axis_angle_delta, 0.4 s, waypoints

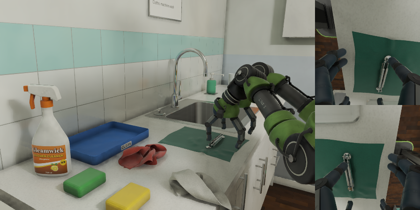R 432 -294 56, 0 0 -100, -100 -8 0, 86, tips 0 -52 146, 12 51 147, -12 51 147. L 436 -140 52, 0 0 -100, 100 -3 0, 89, tips 0 54 146, 12 -53 147, -12 -51 146. Base. Camera 186 687 381, 52 -82 -24, -84 -54 1

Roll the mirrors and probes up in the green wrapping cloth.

right position: -0.3 1.2 -1.9; rotation: 0.08 0.07 -0.99 0.7; gripper: 5.2; thumb: 0.0 1.9 0.0; index: 0.0 -1.9 0.0; middle: 0.0 -1.9 0.0
left position: -0.1 -0.2 -1.6; rotation: 0.14 0.10 0.99 0.5; gripper: 5.6; thumb: 0.0 -1.8 0.0; index: 0.0 1.9 0.0; middle: 0.0 1.9 0.0
base: 0.0 0.0 0.0
